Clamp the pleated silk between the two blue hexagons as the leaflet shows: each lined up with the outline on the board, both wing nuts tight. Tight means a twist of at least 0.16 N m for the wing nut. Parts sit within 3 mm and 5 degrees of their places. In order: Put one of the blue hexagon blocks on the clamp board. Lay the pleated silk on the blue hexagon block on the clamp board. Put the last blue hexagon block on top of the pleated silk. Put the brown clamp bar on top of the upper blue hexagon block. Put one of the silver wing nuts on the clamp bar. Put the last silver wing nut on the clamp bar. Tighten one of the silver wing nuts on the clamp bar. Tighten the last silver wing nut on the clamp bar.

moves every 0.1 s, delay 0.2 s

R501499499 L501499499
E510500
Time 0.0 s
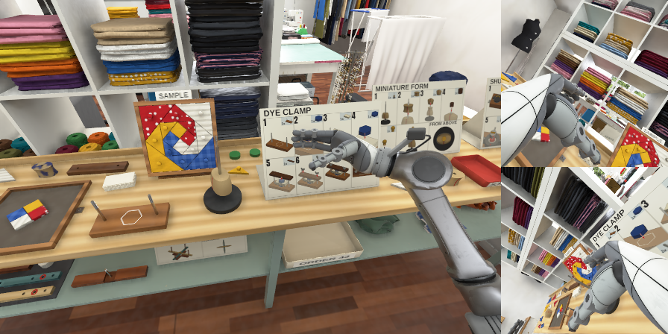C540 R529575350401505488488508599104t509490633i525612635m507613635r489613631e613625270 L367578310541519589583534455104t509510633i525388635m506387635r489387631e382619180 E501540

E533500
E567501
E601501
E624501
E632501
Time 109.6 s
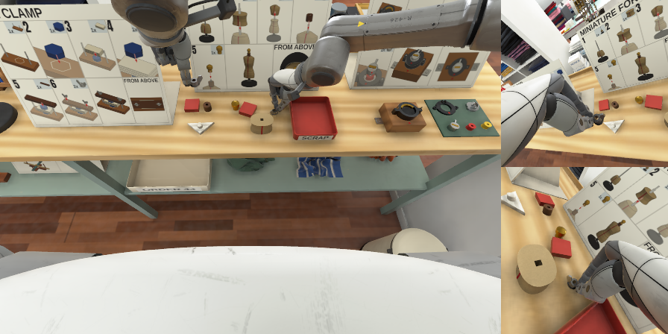C563 R518631369500600500438500579000t517543634i518557636m507547575r489544567e606543320 L462582342499600500543500410000t517459634i524447635m507451568r489453560e388519316 E500562

R518452485500506500500t501516494m500500497r500501497 Lt509480493i501514494
R522452478500505500500t501516494m500500497r500501497 Lt509480493
R525455473500504500500t501516494m500500497e524470473 Lt509481493
R526458470499503500500t501516494m500501497r500501498 Lt509481493
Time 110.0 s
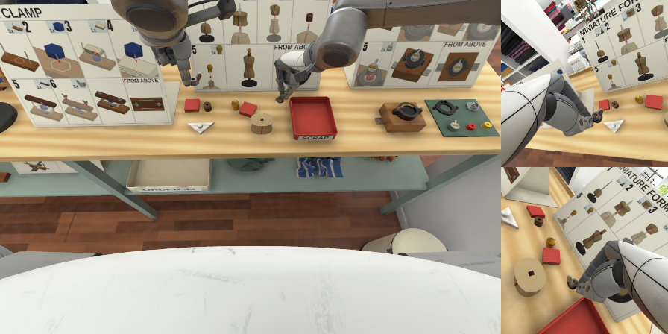C563 R522615366500600500444500583000t517542634i518556635m507548571r489544563e612533315 L462582342499600500543500410000t517460634i518446635m507451568r489453560e388519316 E500562

R528460470499502500500t501516494 Lt509481493
R531462470t501516494r500502499 Lt509481493
R532464471t501516494 Lt509481493
R532467472t501516494 Lt509481493
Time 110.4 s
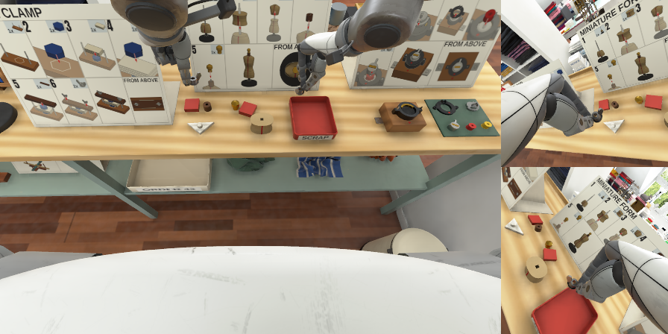C563 R533598356499600501448499585000t517542634i518556635m507548568r489545561e623521302 L462581342499600500543500410000t517459634i518445636m507451568r489453560e388519317 E500562

R528472476t501516494 Lt509481493
R520479482t501516494 Lt509481493
R511487489t501516494 Lt509481493
R505494495t501516494 L499500500t509481493
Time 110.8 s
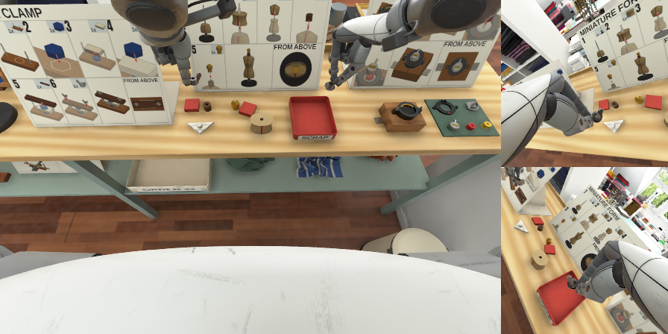C562 R545585345499600501448499586000t517542634i518556635m507549568r489547560e634516284 L462581342499600500543500410000t517459634i518445636m507451568r489453560e387519317 E500562

Rt501516494 Lt509481493
Rt501516494 Lt509481493
Rt501516494 Lt509481493
R499499499t501516494 Lt509481493 B500501500
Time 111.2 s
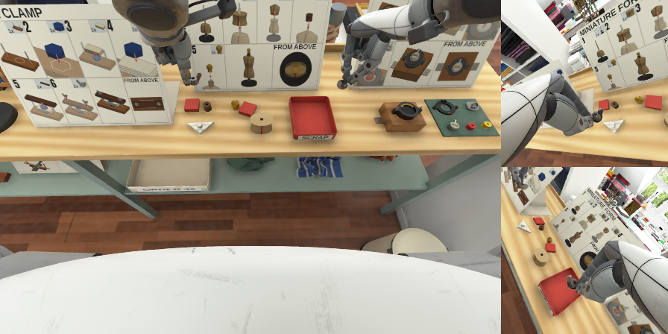C562 R549581342500600500448500585000t517542634i518556635m507549568r489547560e637515278 L462582343499600500543500410000t517459634i518445636m507451568r489453560e388519317 E500562

Rt501516494 Lt509481493 B500504500
Rt501516494 Lt509481493 B500508500
Rt501516494 Lt509481493 B499513500
Rt501516494 Lt509481493 B499518500
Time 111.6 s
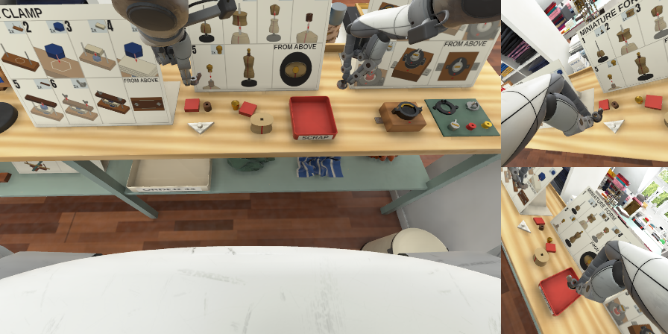C562 R549581342500600500448500585000t517542634i518556635m507549568r489547560e635515279 L461581342499600500543500410000t517459634i518445636m507451568r489453560e386519317 E500562

Rt501516494 Lt509481493 B499523500
Rt501516494 Lt509481493 B499528500
Rt501516494 Lt509481493 B498532500
Rt501516494 Lt509481493 B498536499
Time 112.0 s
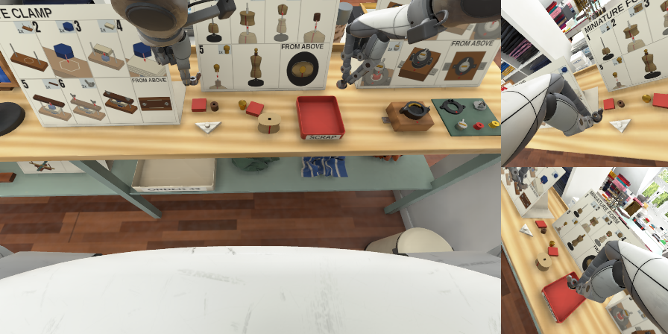C562 R548581342500600500448500585000t517542634i518556635m507549568r489547560e636515279 L461581342499600500543500410000t517459634i518445636m507451568r489453560e387519317 E500562

Rt501516494 Lt509481493 B498540499
Rt501516494 Lt509481493 B498545500
Rt501517494 Lt509481493 B497548500
Rt501517494 Lt509481493 B497552500
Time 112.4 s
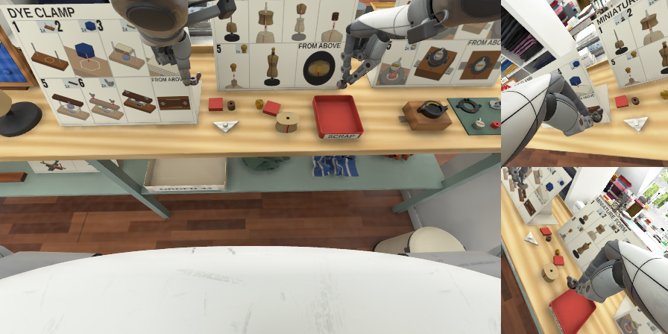C562 R549581342500600500448500585000t517542634i518556635m507549568r489547560e636515279 L461581342499600500543500410000t517459634i518445636m507451568r489453560e387519317 E500562

Rt501516494 Lt509481493 B497556499
Rt501516494 Lt509481493 B497559499
Rt501516494 Lt509481493 B497562500
Rt501516494 Lt509481493 B497565500
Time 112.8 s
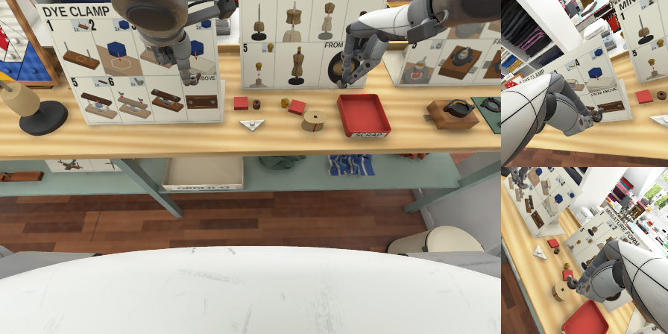C562 R549581342500600500448500585000t517542634i518556636m507549568r489547560e636515279 L461581342499600500543500410000t517459634i518445636m507451568r489453560e387519317 E500562

Rt500516494 Lt509481493 B496568499
Rt500516494 Lt509481493 B496570499
Rt500516494 Lt509481493 B496572500
Rt500516494 Lt509481493 B496574500
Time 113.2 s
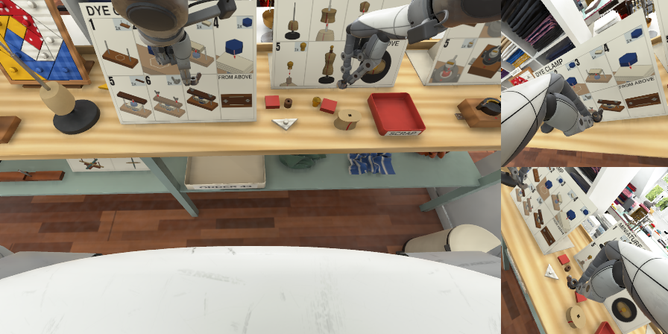C563 R549581342500600500448500585000t517542634i518556636m507549568r489547560e636515279 L462581342499600500543500410000t517459634i518445636m507451568r489453560e387519317 E500562

Rt500516494 Lt509481493 B496576499
Rt500516494 Lt509481493 B496578499
Rt500516494 Lt509481493 B496579500
Rt500516494 Lt509481493 B496579500
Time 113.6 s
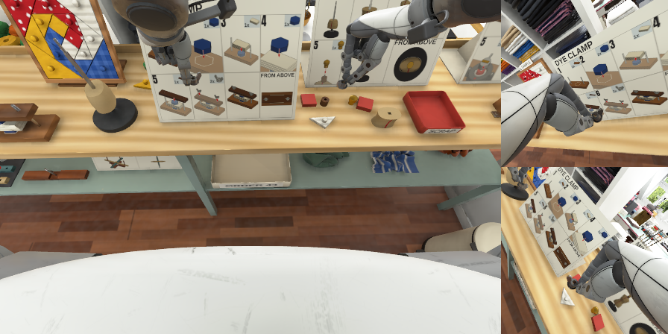C562 R549581342500600500448500585000t517542634i518556636m507549568r489547560e636515279 L462581342499600500543500410000t517459634i518445636m507451568r489453560e387519317 E500562

Rt500517494 Lt509481493 B496580499
Rt500517494 Lt509481493 B496580499
Rt500516494 Lt509481493 B496581499
Rt500516494 Lt509481493 B496580500
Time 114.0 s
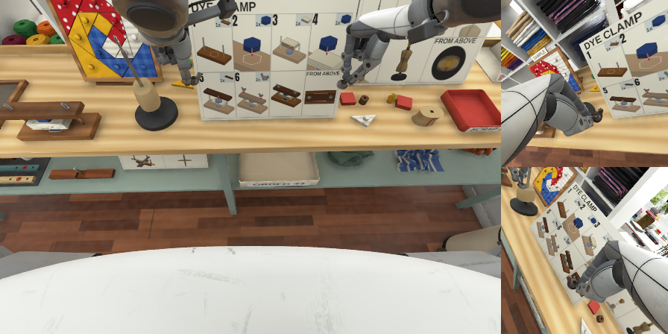C562 R549581342500600500448500585000t517542634i518556636m507549568r489547560e637515279 L462581342499600500543500410000t517459634i518445636m507451568r489453560e388519317 E500562

Rt500516494 Lt509481493 B496579500
Rt500517494 Lt509481493 B496578499
Rt500517494 Lt509481493 B496578499
Rt500516494 Lt509481493 B496576499
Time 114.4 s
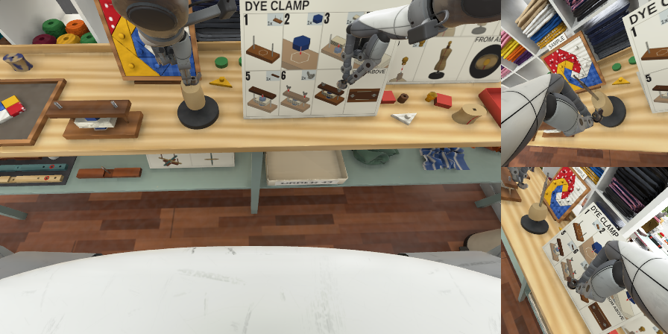C562 R549581342500600500448500585000t517542634i518556636m507549568r489547560e637515279 L462582342499600500543500410000t517459634i518445636m507451568r489453560e388519317 E500562

Rt500516493 Lt509481493 B496573500
Rt500516493 Lt509481493 B496572499
Rt500516494 Lt509481493 B496570499
Rt500516494 Lt509481493 B497568499
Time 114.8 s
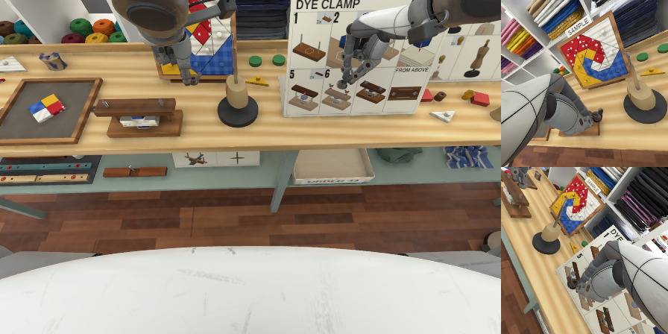C562 R549581342500600500448500585000t517542634i518557636m507549568r489547560e633515278 L462582342499600500543500410000t517459634i518445636m507451568r489453560e384519317 E500562

Rt500517494 Lt509481493 B497564500
Rt500517494 Lt509481493 B497561500
Rt500517494 Lt509481493 B496559500
Rt500517494 Lt509481493 B497555500
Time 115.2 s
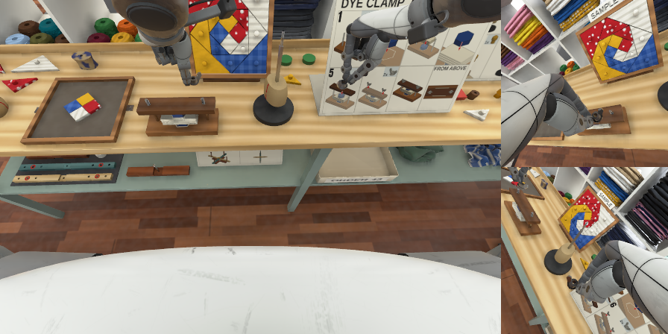C562 R549581342500600500448500585000t517542634i518556635m507549568r489547560e637515279 L462581342499600500543500410000t517459634i518445636m507451568r489453560e388519317 E500562

Rt500517494 Lt509481493 B497551500
Rt500517494 Lt509481493 B498547499
Rt500517493 Lt509481493 B498544499
Rt500517493 Lt509481493 B498540500
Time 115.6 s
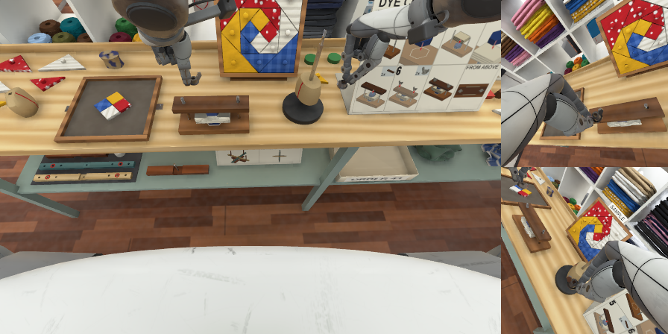C562 R549581342500600500448500585000t517542634i518556635m507549568r489547560e637515279 L462581342499600500543500410000t517459634i518445636m507451568r489453560e388519317 E500562

Rt500517493 Lt509481493 B498536500
Rt500516494 Lt509481493 B498531500
Rt500516494 Lt509481493 B499527500
Rt500516494 Lt509481493 B499522500
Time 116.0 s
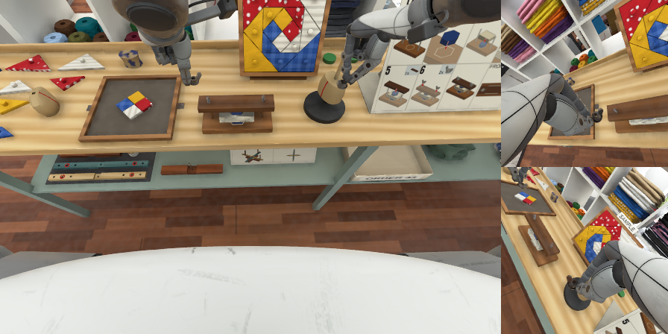C562 R549581342500600500448500585000t517542634i518556636m507549568r489547560e637515279 L462582342499600500543500410000t517459634i518445636m507451568r489453560e388519317 E500562

Rt500517494 Lt509481493 B499517499
R501500499t500517494 Lt509481493 B499513500
Rt500517494 Lt509481493 B500508500
Rt500517494 Lt509481493
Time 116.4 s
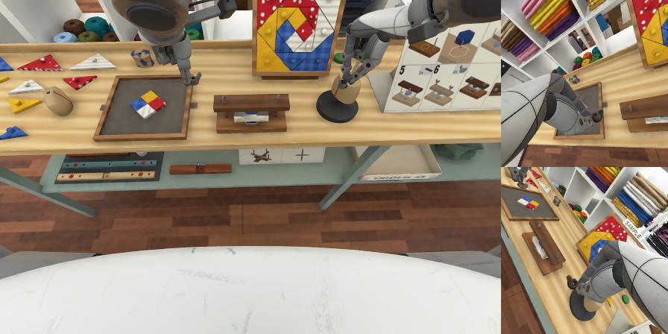C562 R549581342500600500448500585000t517542634i518556636m507549568r489547560e637515279 L462582342499600500543500410000t517459634i518445636m507451568r489453560e388519317 E500562

Rt500517494 Lt509481493
Rt500517493 Lt509481493
Rt500517493 Lt509481493
Rt500517493 Lt509481493
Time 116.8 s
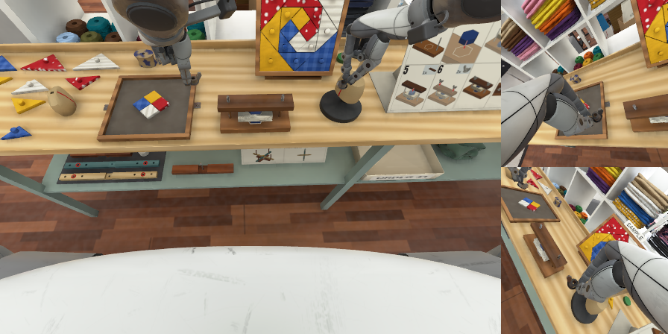C562 R549581342500600500448500585000t517542634i518556636m507549568r489547560e637515279 L462581342499600500543500410000t517459634i518445636m507451568r489453560e388519317 E500562

Rt500516494 Lt509481493
Rt500516494 Lt509481493
Rt500516494 Lt509481493
Rt499517494 Lt509481493
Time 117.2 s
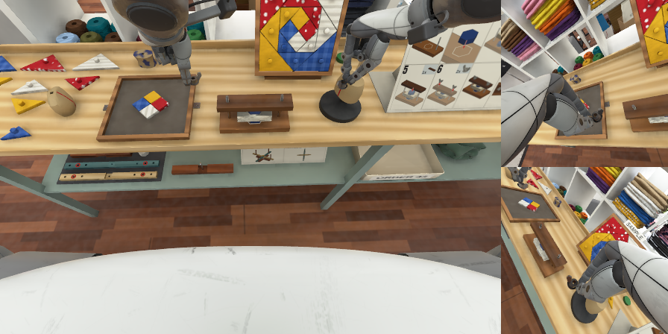C562 R549581342500600500448500585000t517542634i518556636m507549568r489547560e637515279 L462581342499600500543500410000t517459634i518445636m507451568r489453560e388519317 E500562

Rt499517494 Lt509481493
Rt499517494 Lt509481493
R494502502t499517493 L501501501500502500500t509481493
R485506508t499517493 L505504505501506500500t509481493
R475513515500501500500t499517493 L507508509501510500500t509481493
R469519519501501501500t499516494 L508512509501514500500t509481493
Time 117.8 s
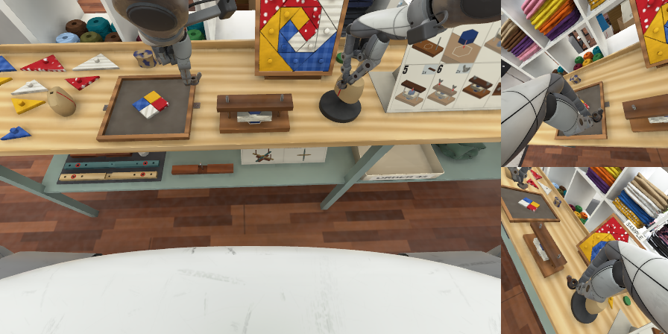C562 R547582343500600500448500585000t517542634i518556636m507549568r489547560e635515282 L462582343499600500542500409000t517459634i518445636m507451568r489453560e388519317 E500562

R466524521501502501500t499516494 L507514508501515500500t509481493
R465525520502502502500t499517494 L506514506501516499500t509481493
R465524520502502502500t499517494 L506512505501516499500t509481493
R467523519t499517494e470513536 L506512504501515499500t509481493
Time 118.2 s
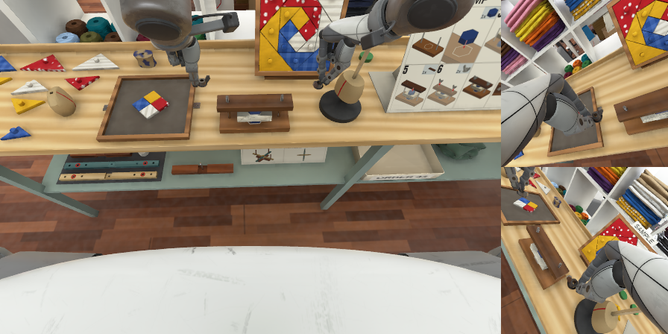C563 R535591351499600500450500586000t517542634i518556636m507549568r489547560e625519298 L466587347498600501523502403000t517459634i518445636m507451568r489453560e386523317 E500562

R473521517501501501500t499517493 L506511504501513499500t509481493
R481518512t499517493 L506510504501510499500t509481493
R490512506t499517493 L504507503501506499500t509481493
R496505502502500501500t499516494 Lt509481493
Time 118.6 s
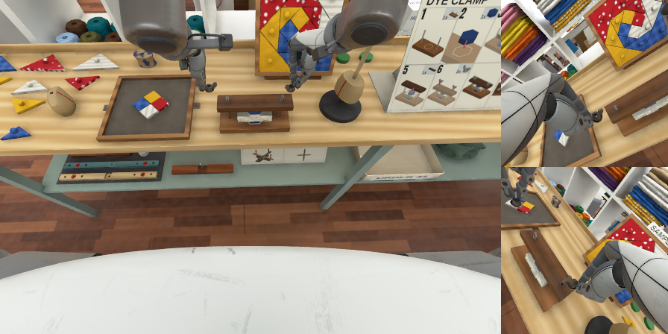C563 R524599358497600501451498587000t517542634i518556636m507549568r489547560e617523309 L468592349499600502505502400000t517459634i518445636m507451568r489453560e384526316 E500562

Rt499516494 Lt509481493
Rt499517494 Lt509481493
Rt499517494 Lt509481493
R500501498t499517494 Lt509481493
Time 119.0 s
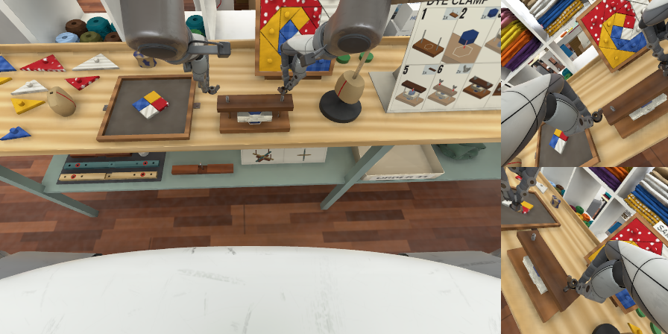C563 R521603361496600502451496587000t517542634i518556636m507549568r489547560e615526311 L469594350500600503500503400000t517459634i518445636m507451568r489453560e384527316 E500562

R500503497t499517493 Lt509481493
R500504496t499517493 Lt509481493
R499503497t499517493 Lt509481493
R499502498t499516494 Lt509481493
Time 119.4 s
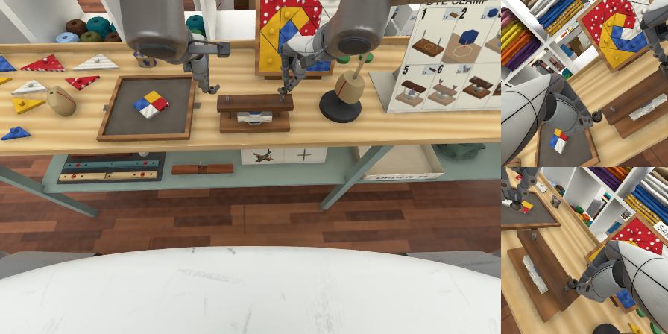C563 R521603360496600502451496587000t517542634i518556636m507549568r489547560e615526311 L469594350500600503500503400000t517459634i518445636m507451568r489453560e384527316 E500562

R500502499t499516494 Lt509481493
R500502499t499517494 Lt509481493
R500502499t499517494 Lt509481493
R500502498t499517494 Lt509481493
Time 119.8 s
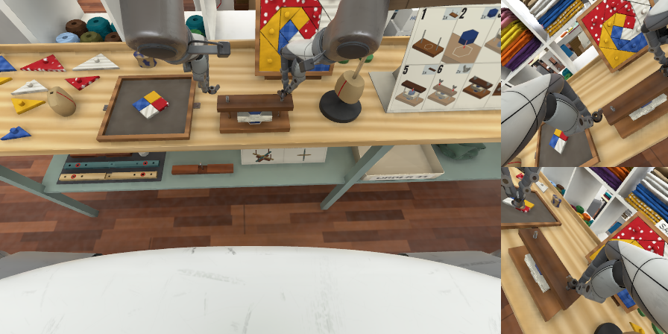C563 R521605360496600502451496587000t517542634i518556636m507549568r489547560e615527312 L469594350500600503500503400000t517459634i518445636m507451568r489453560e384527316 E500562

R500502498t499517493 Lt509481493
Rt499517493 Lt509481493
R500500499t499517493 Lt509481493
R500500499t499517494 Lt509481493
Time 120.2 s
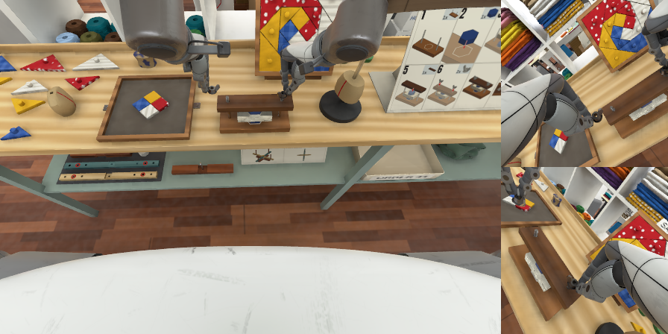C563 R521606360496600502451496587000t517542634i518556636m507549568r489547560e615528312 L469594350500600503500503400000t517459634i518445636m507451568r489453560e384527316 E500562

Rt499517494 Lt509481493
Rt499517494 Lt509481493
Rt499517493 Lt509481493
R499500499t499517493 Lt509481493
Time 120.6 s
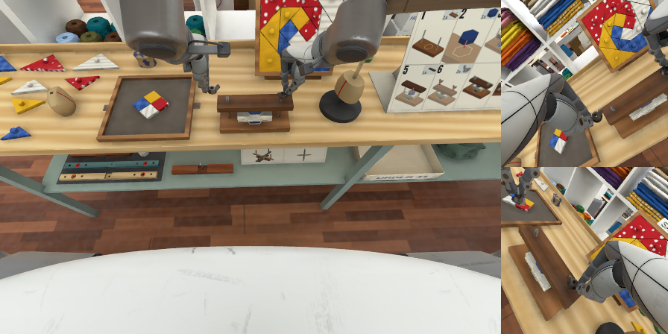C563 R521606360496600502451496587000t517542634i518556636m507549568r489547560e615528312 L469594350500600503500503400000t517459634i518445636m507451568r489453560e384527316 E500562

R499502499t499517493 Lt509481493
R500503499t499517494 Lt509481493
R500504499t499517494 Lt509481493
R500503499t499517494 Lt509481493
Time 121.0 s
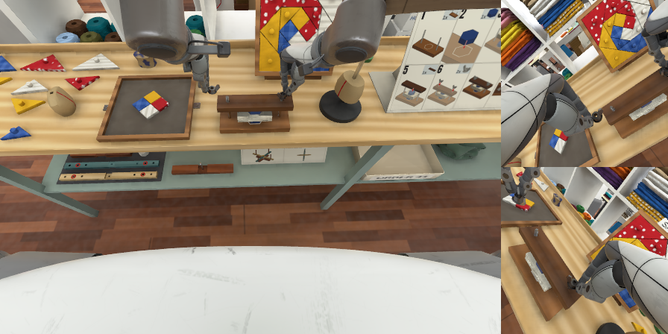C563 R521607360496600502451496587000t517542634i518556636m507549568r489547560e614528312 L469594350500600503500503400000t517459634i518445636m507451568r489453560e384527316 E500562

R500502499t499517493 Lt509481493
Rt499517493 Lt509481493
R500500499t499515494i503486494 Lt509481493
Rt499506498i501494498 Lt509481493
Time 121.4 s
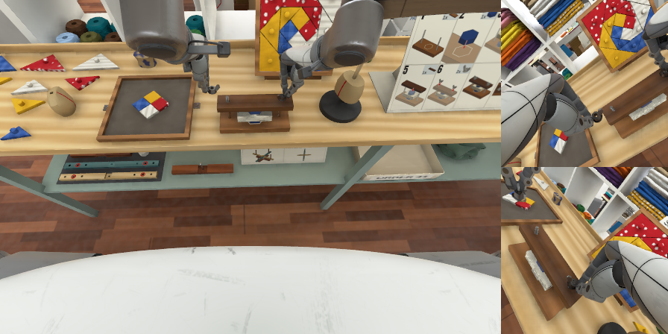C562 R521608360496600502451496587000t517542634i518556635m507549568r489547560e614529312 L469594350500600503500503400000t517459634i518445636m507451568r489453560e384527316 E500562

Rt500500501i499500500 Lt509481493
Rt500499500i499501500 Lt509481493
Lt509481493
Rt500499499i500501499 Lt509481493
Rt500498500i500502500 Lt509481493
Rt499494500i499508500m500500502r500499502 Lt509481493
Rt498492500i498511500m500499505r500498506 Lt509481493
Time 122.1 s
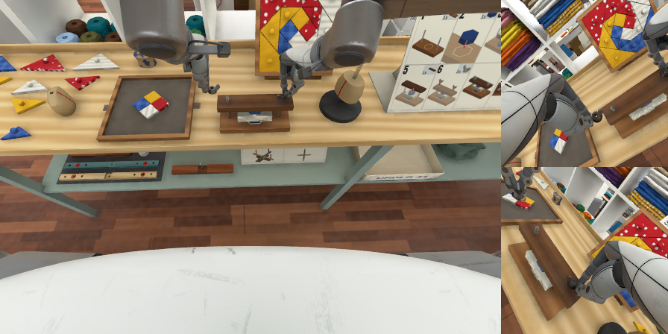C563 R521608360496600502451496587000t517540634i518558635m507549568r489547560e614529312 L469594350500600503500503400000t517459634i518445636m507451568r489453560e384527316 E500562

Rt499494500i498508500m500497506r500497507 Lt509481493
Rt500498500i499504500m500499507r500498507 Lt509481493
Rr500499505 Lt509481493
Rm500501504 Lt509481493
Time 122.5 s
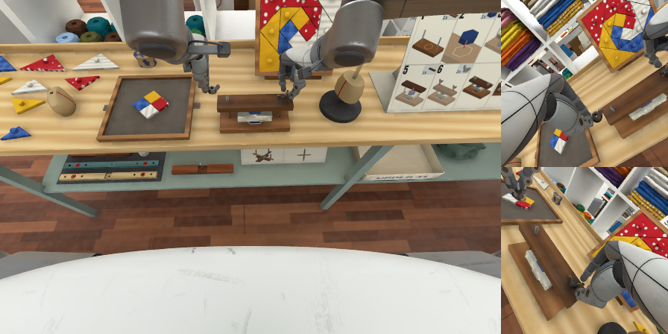C563 R521608360496600502451496587009t516533634i517568635m507547572r489545566e614529312 L469594350500600503500503400000t517459634i518445636m507451568r489453560e384527316 E500562

Rr500500502 Lt509481493
Rm499500502 Lt509481493
Rm499500502 Lt509481493
Lt509481493
Lt509481493
R499490498500500501500m500500501 L504501503500497500500t509481493
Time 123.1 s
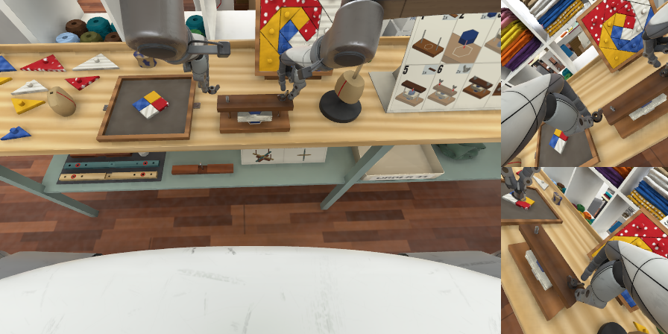C563 R521608360496600502451496587009t516533634i516569635m506547579r489544571e614529312 L469594350500600503500503400000t517459634i518445636m507451568r489453560e384527316 E500562

R499478498i500499500 L510503508499492500500t509481493
R490472498500500506500t500501500i500498500 L513506510498487500500t509481493
R479474497498501513500t500504499i500495499m500500499r500500499 L512509509498484500500t509481493
R472483495498501517500t500500501i500499500m500501500r500499500 L510511507499483501500t509481493
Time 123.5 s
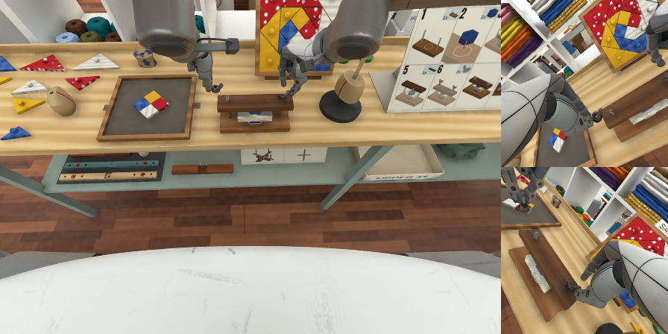C562 R521603360495600502451495587009t516533634i517569636m507547580r489544571e615527311 L472595352500600502508502400000t517459634i518445636m507451568r489453560e387528318 E500562

R471491495498501519500t500503500i500497500r500500501 L508512505499483501500t509481493
R474501496499500520500t500503500i500497500m500500501r500500501 L506512504499486500500t509481493
R478509498500500520500t501505500i501495500e503528502 L504512502500490500500t509481493
R481520499500500518500t501504500e503536502 L502508501t509481493
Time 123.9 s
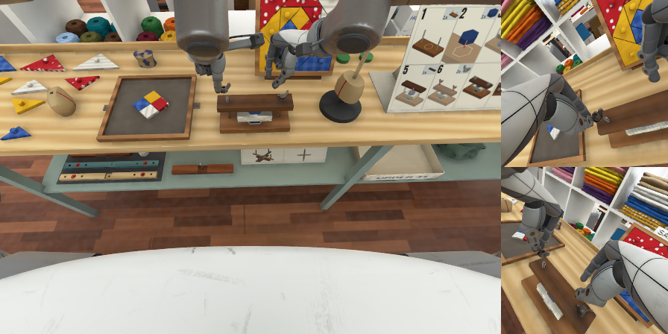C563 R509597358471596500455487588005t516535634i517565635m507547580r489543572e616529311 L476600355500600499531499405000t517459634i518445636m507451568r489453560e397531325 E500562

R484528499500500515500t500503499i500496499m500500499r500500499 Lt509481493
R488529500500500510500t500499500i499500500m500500499 L499500499500500500500t509481493
R492525499t500501500i500499500m500501500 Lt509481493
R496518499501500502500t500507498i501493498m500500499r500500498 Lt509481493
